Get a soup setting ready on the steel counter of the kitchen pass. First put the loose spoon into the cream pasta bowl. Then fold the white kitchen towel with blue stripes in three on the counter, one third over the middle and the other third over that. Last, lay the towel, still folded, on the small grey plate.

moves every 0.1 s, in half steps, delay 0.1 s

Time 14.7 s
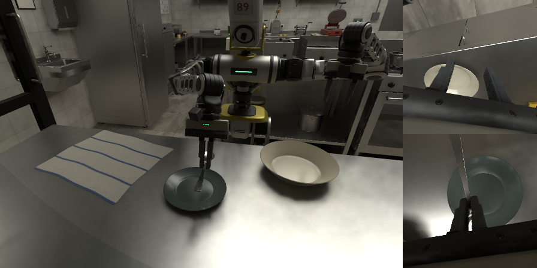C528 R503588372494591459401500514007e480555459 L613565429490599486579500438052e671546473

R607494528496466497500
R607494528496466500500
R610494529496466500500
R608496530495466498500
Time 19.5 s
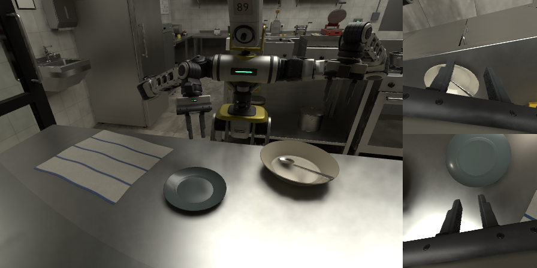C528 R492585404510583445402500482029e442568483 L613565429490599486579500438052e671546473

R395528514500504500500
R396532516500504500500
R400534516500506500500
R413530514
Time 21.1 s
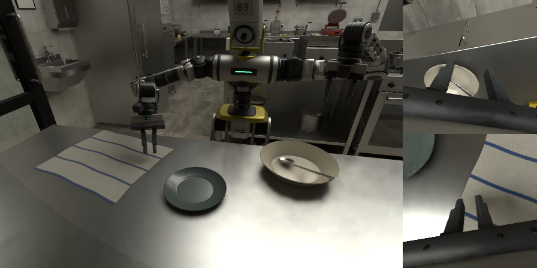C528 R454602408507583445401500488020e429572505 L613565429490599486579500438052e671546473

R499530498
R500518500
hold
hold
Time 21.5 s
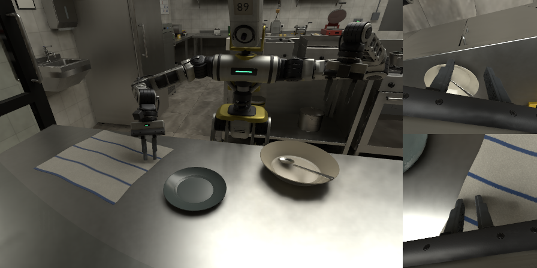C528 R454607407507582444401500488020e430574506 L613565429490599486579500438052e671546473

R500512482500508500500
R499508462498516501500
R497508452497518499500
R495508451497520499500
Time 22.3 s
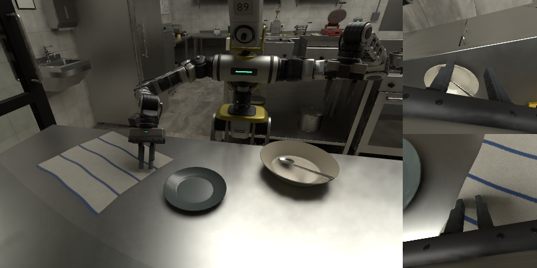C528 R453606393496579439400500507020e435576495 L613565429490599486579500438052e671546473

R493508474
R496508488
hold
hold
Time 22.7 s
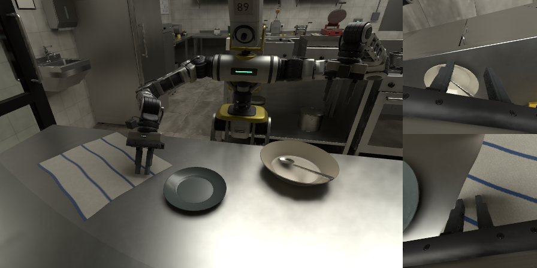C528 R451606387491578438401500515020e438576490 L613565429490599486579500438052e671546473

R490508480500510500500
R480508461496518502500
R475508452496520502500
R471508452496522500500
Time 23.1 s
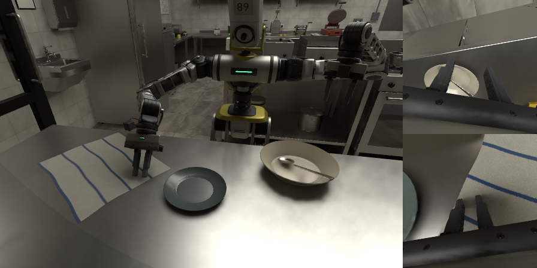C528 R449606383486577437402500521020e441576487 L613565429490599486579500438052e671546473

R469508453494522501500
R466506452495522503500
R464506453495522503500
R464506456495522503500
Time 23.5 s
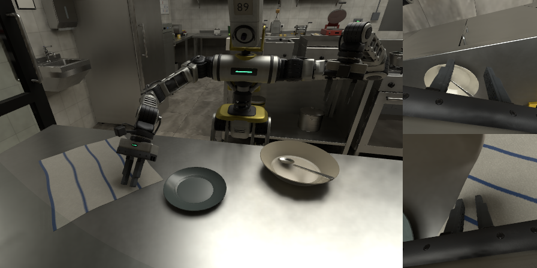C528 R443606373476574437407500536020e448574479 L613565429490599486579500438052e671546473

R465506459496522505500
R467502467497520504500
R480476488498512501500
R493448513500506500500
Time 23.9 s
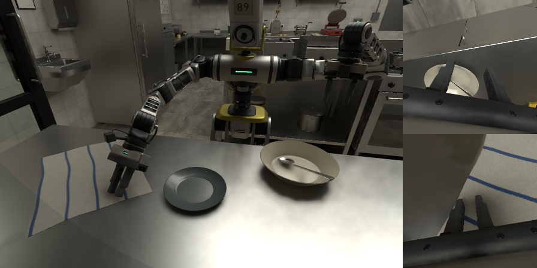C528 R436606365465571439413500549020e458571470 L613565429490599486579500438052e671546473

R493440547504508495500
R484456574511516490500e450500537
R473474591515522485500
R470484599519524484500
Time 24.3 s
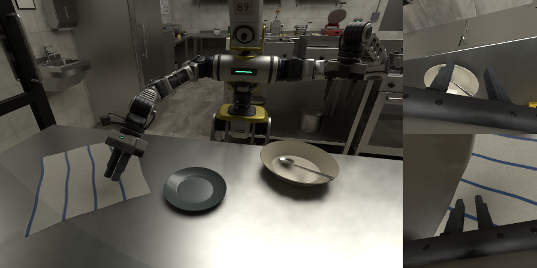C528 R434596373463574444417501556020e450568475 L613565429490599486579500438052e671546473

R470486603519524484500
R470488603519524484500
R469488604518524482500
R469488604519524481500
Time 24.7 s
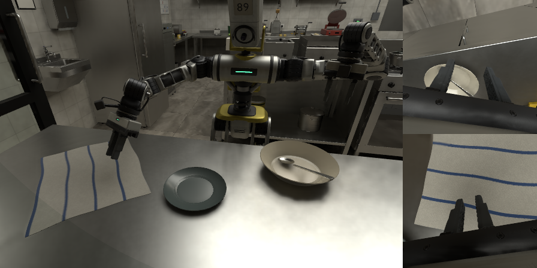C528 R428593395464584460428502569020e440568485 L613565429490599486579500438052e671546473

R470492603520524483500
R472496602519526484500
R470504603516524483500
R472510602513522482500
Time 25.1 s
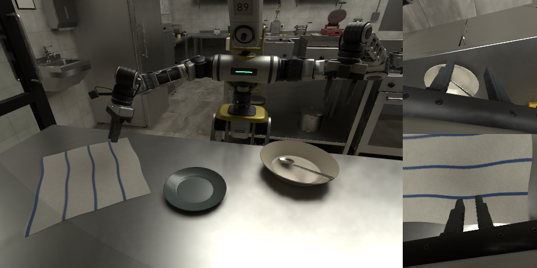C528 R422591417469592477442501581020e432566496 L613565429490599486579500438052e671546473

R476514589510520484500
R481514571507516487500
R490510541505508493500
R497504515
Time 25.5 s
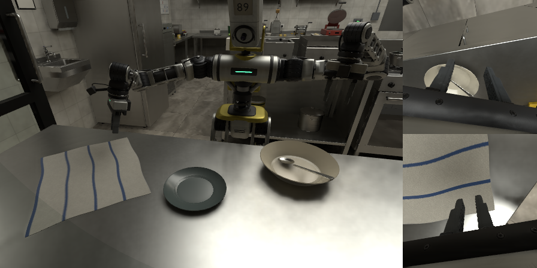C528 R417593435477597487454501589020e427566510 L613565429490599486579500438052e671546473

hold
hold
R500524500
R500548500
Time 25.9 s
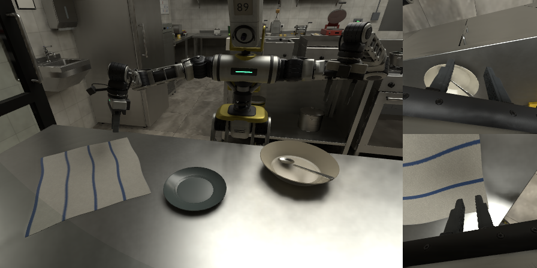C528 R416593438478597489454500589020e426566511 L613565429490599486579500438052e671546473

R500556500
R500550500
R500542500e502516504
R500534500e502516504
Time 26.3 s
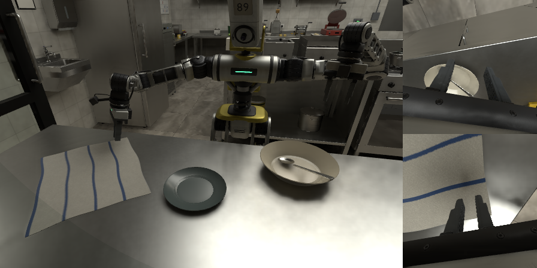C528 R416604437478597489454500589020e426569513 L613565429490599486579500438052e671546473

R500520500
hold
hold
R527508500502510499500 L470504502497506504500
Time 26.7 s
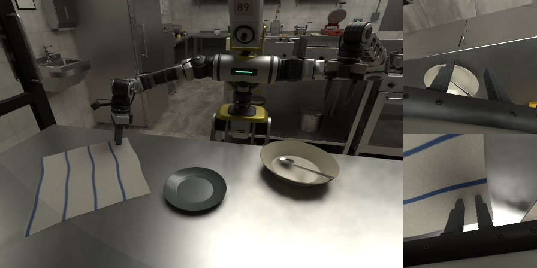C528 R416607437478597488455500589020e426571514 L613565429490599486579500438052e671546473

R554508499502520499500 L439508505497512506500
R569506498502524499500 L419512504495516507500
R569506498502524499500 L411514506496518509500e479482468
R571506497500524500500 L406514506494518510500
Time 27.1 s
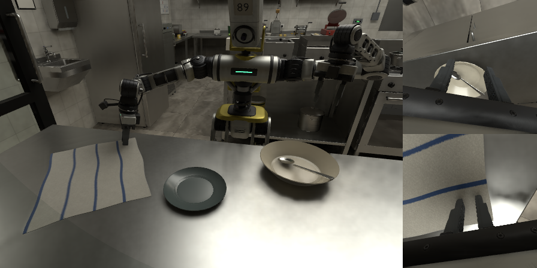C528 R425607437477597491465500594020e427573511 L603567430485598485574501433052e668545469

R572506499500524500500e510500472 L406512506494518510500
R572506499502524499500e508486471 L404514507494520510500
R569506498502524499500e508482469 L404514507494520510500
R569506498502524499500e510482468 L406514506494518510500
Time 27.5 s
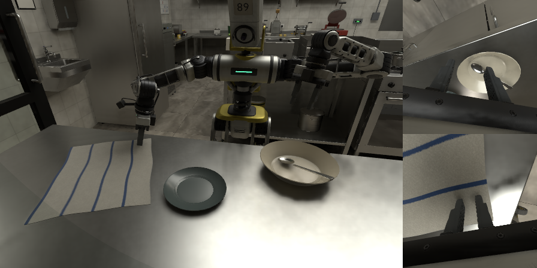C528 R440607437476597495482500598020e429572505 L583570432477596483564502423052e661541460

R572506499501524497500e512482467 L406514506494518510500
R572506499501524497500e516484462 L406514506492518511500
R570506500500524500500e516478462 L404514507492518511500
R567506499500522500500e518472461 L406514506494520510500
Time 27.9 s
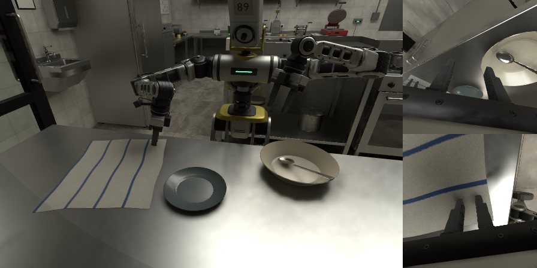C528 R454607436476597500500500600020e432569497 L562573433468593483552502415052e650539450

R558502499502520499500e516472467 L406514506494520510500
R532480501502512499500e510462479 L405516504494520510500
R499454503500504500504e496448500 L406518506492520511500
R465444507499500503500 L408518505492518511500
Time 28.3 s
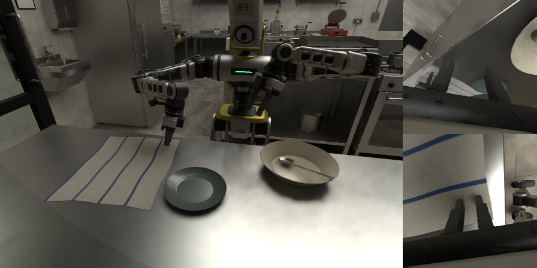C528 R465606436476597504513500599020e435562491 L542576435459590484539502408052e636538441

R439452513500498504506e480444535 L408520505495518512500
R421470516499496507500e474442550 L408522505497518511500
R411484519500496509507e474466554 L409524507496516509500
R407492521501496511500 L408526505496516509500
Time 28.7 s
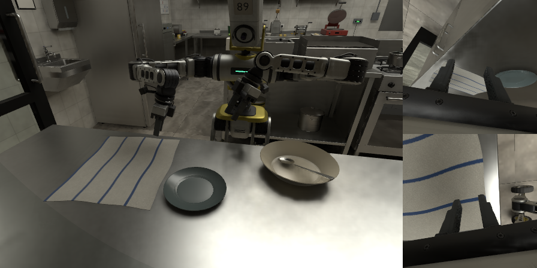C528 R454596438472596502512501599030e431550498 L522581437450586487526501403052e621541436

R405492520499496512506 L408528505497516511500
R406492519499496512500 L410530504497516511500
R406492519499496512506 L412532505497516511500
R406494519499496512500 L411532503497516511500
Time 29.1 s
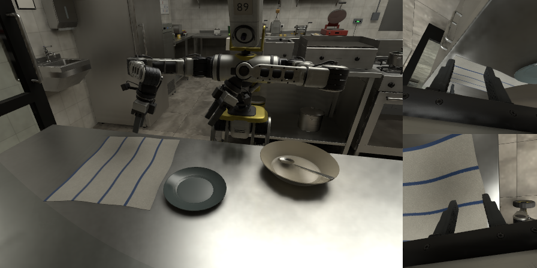C528 R434595443465594501509502600043e426550509 L503587438443582492514500401052e605546433

R411494519499496512503 L414530504497514511500
R425494516500496509500 L425526503496512509500
R445494511501498506500 L440522502497510506500
R471498504500498504500 L468512499497506504500
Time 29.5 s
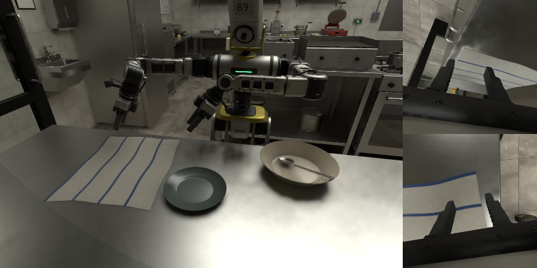C528 R415593447458591500506503600052e424551517 L484593440437578497503498400052e591552434

L490504498
R501500502
hold
hold
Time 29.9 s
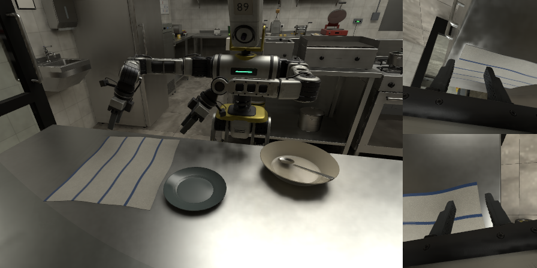C528 R411593448456590500505503600052e424551519 L480594440436577498500497400052e587554434

hold
hold
L501500497
hold
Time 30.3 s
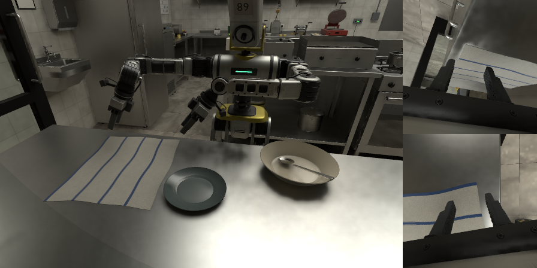C528 R411593448456590500505503600052e424551519 L480594440436577497500497400052e587554434

hold
hold
L500500500528468501500
L500500500557434502500
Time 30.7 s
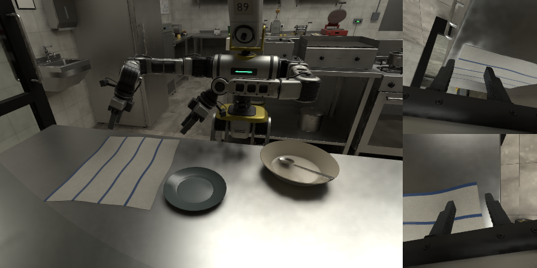C528 R412593448456590500505503600052e424551519 L480594440436577497500497400052e587554434

L500500500567420503500
L501500502567418503500
L501500502569418502500
L500500500569418502500
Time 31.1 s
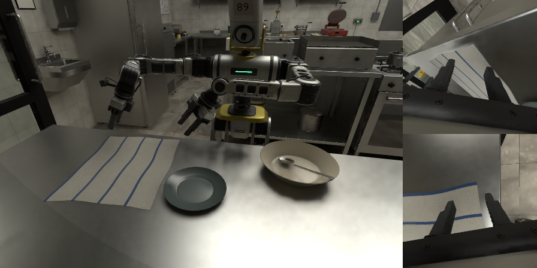C528 R412593448456590500505503600052e424551519 L480594440436576497550539423052e588556434

L500500500567420503500
L500500500567420503500
L500500500567418503500
L498500501569418502500
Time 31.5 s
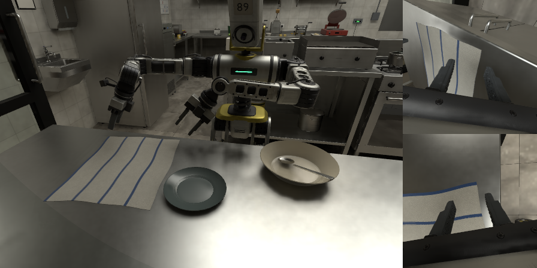C528 R412593448456590500505503600052e424551519 L481594440436577497576564490052e587560434

L500500500569418502500
L499500498567418503500
L500500500567420503500e496512502
L500500500567420503500
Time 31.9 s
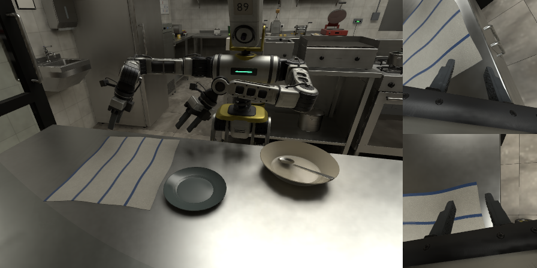C528 R412593448456590500505503600052e424551519 L480594440436577497558551564052e587563435

L500500500567418503500
L500502500563424503500
L500500500539452502500
L500500500516482501500
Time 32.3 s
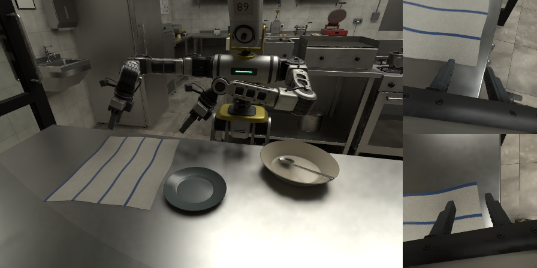C528 R412593448456590500505503600052e424551519 L480594440436577497507510599052e586567436

hold
hold
hold
hold
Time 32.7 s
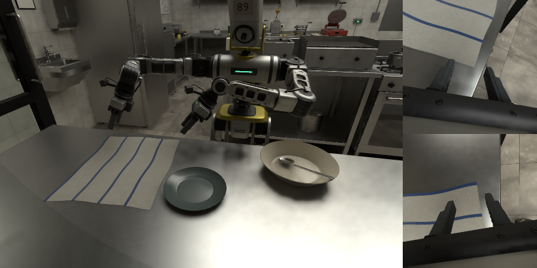C528 R412593448456590500505503600052e424551519 L480594440436577497499503600052e586567436

L499500503
hold
hold
hold
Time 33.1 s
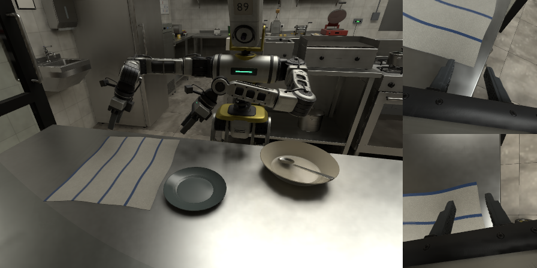C528 R412593448456590500505503600052e424551519 L480594440436577497499503600052e586567436

R482522500 L477520499
R464546501 L454538499
R458558502 L448546500
R467552501 L459544499
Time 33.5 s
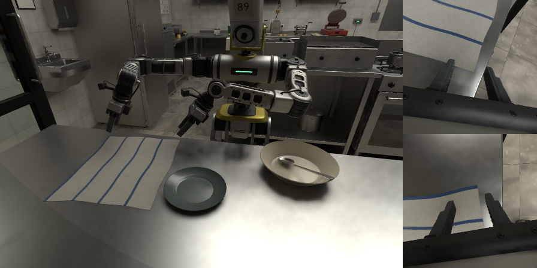C528 R408598448456590500505502600052e423552519 L475598440436577497499503600052e582569437

R483544502 L477542499
R494538501 L491538500
R500522500 L497520499
L502510499
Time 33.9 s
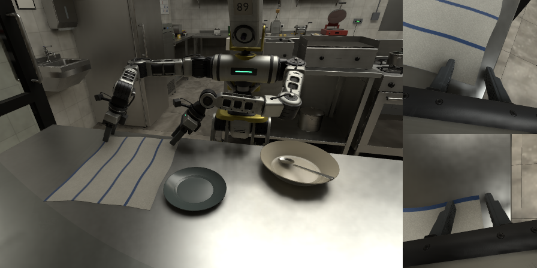C528 R403607448456590499505503600052e423555520 L469607440436576497499503600052e577572440

R501512502
hold
R500512500501500497490 L502512499501500497490
R500512496 L502512495
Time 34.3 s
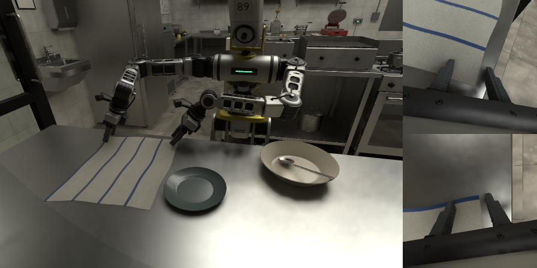C528 R403607448455589499505503600052e423555520 L469607440435576497499503600052e577573440

R500514491502500499489 L501514488500500496485
R500514487 L501514484
R499514489504500498490 L501514484501500497490
R498514488 L501514481
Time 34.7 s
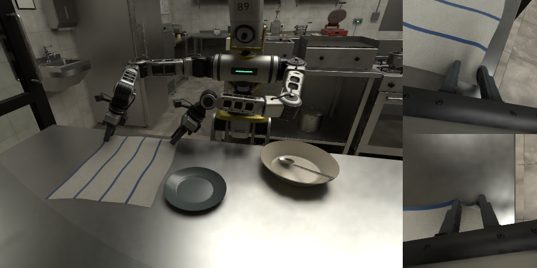C528 R403607446455589499505504600031e423555519 L469607439435576497500504600032e577573440

R498514488502500499490 L501514484503500496490
R498514488502500499500 L502514483
R498514488504500498494e503494485 L501514484503498496494e498502501
R497514486504500498494 L501514481501498497494
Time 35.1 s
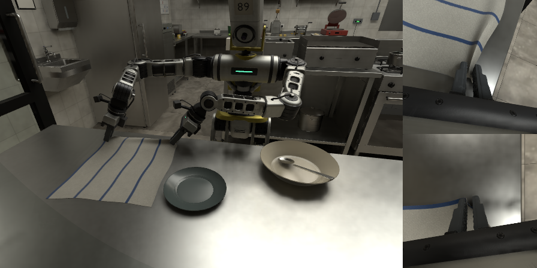C528 R403607444455589499505504600011e424555516 L469607436435576498500503600012e577573440

R496514488502500499500 L502516483
R496514493
hold
hold
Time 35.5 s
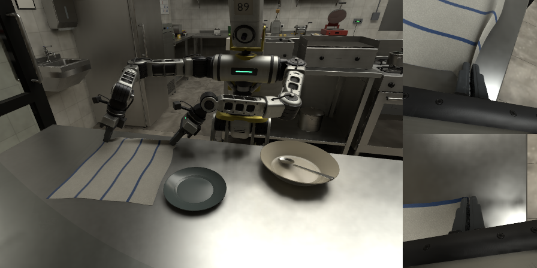C528 R403607442456590499505503600003e425554514 L469607434434575497500503600004e577573440

hold
R502492512 L506492508
R507470530 L512470523
R511454546 L514454545
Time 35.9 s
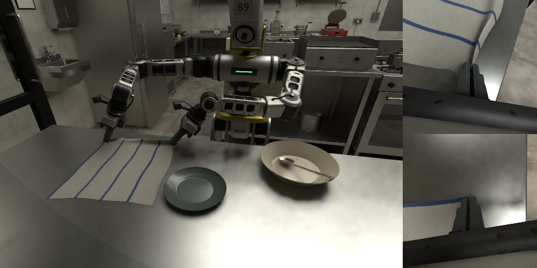C528 R404607442456590500505503600002e424554514 L470606434435576498500503600003e577572440

R518452561 L520454560
R522464572502500499500 L521466570502500499500
R524474580 L523474578504498498500
R526480585504500500500 L523480583
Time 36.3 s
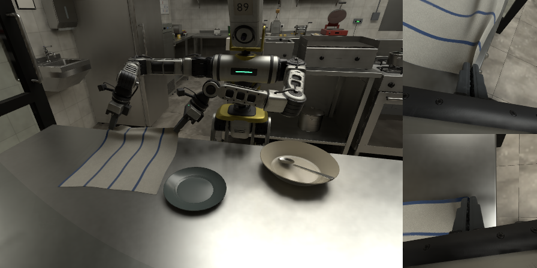C528 R407598454456590500505503600002e423553526 L473597446435576498499503600003e579568438

R525480584 L523482583502500499500
R523482571503500501500 L519484571
R519486558 L516486557503500501500
R511492535 L509492531
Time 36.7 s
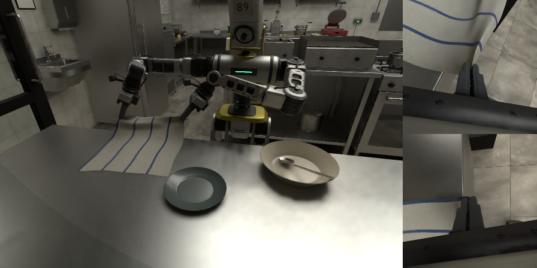C528 R413594471456590501504501600002e423554541 L478593463436577498499501600003e579566438

R505498513502500499500 L503498510502500499500
hold
hold
hold
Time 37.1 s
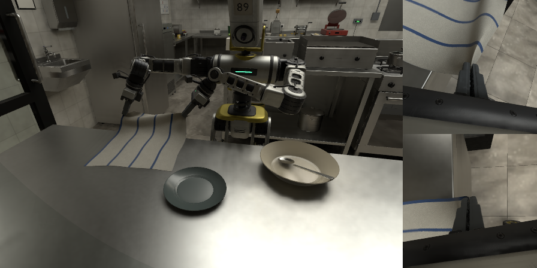C528 R414593475456590501504500600002e423555544 L479592467436577499498500600003e578566438

hold
R493496479512500498500 L493498479512502498500
R488494459526502498500 L489496456524502499500
R488496447532502497500 L487500441531502500500
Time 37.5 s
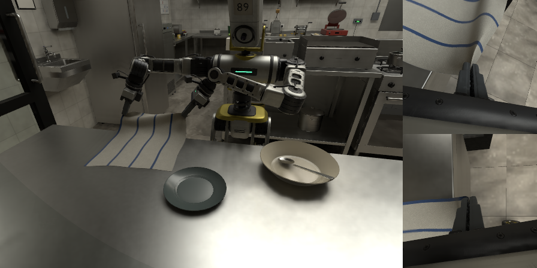C528 R414592474457590504504497600002e423554541 L479592466436577502499497600003e579566438

R491500448534502496500e506482398 L489504445533502499500
R492506450534500496500e513482399 L491508448535500498500
R491514448532500497500e520482404 L493514447533498499500
R492524450532500497500e527488405 L494524449532498497500
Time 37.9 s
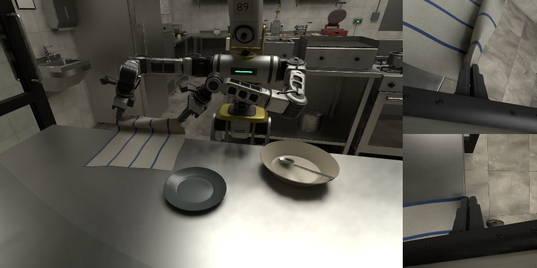C528 R411592463460588527505472596002e424551519 L476593454438575521500473596003e580570438

R493528452532500497500e535490407 L493530452532500497500
R495532455528498497500e538496413 L493530456526500498500
R495530460521500498500e540500421 L495530460521498498500
R495530464517500498500e541502431 L495526464518498500500
